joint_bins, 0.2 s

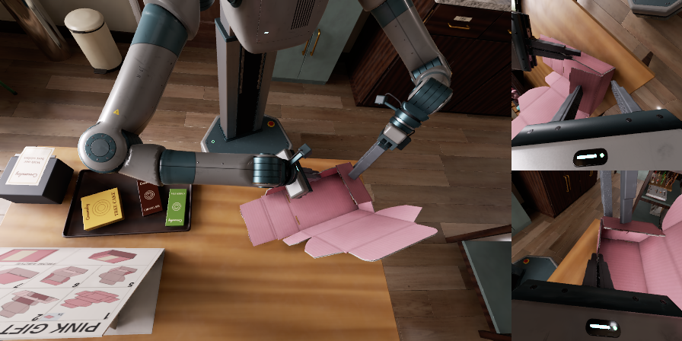R joints 55 46 -74 116 -93 45 -29, 513 -35 843, 4 77 -64, 100 -7 -2, 3. L joints 49 38 -51 122 66 -81 91, 555 73 884, 21 -50 -84, -33 77 -54, 70. Torso joints 681. Base. Camera 684 -393 1482, -36 26 -90, 40 91 11

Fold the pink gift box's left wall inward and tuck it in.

128 128 128 128 128 128 128 0 129 123 125 139 112 112 163 140 128 128 128 128
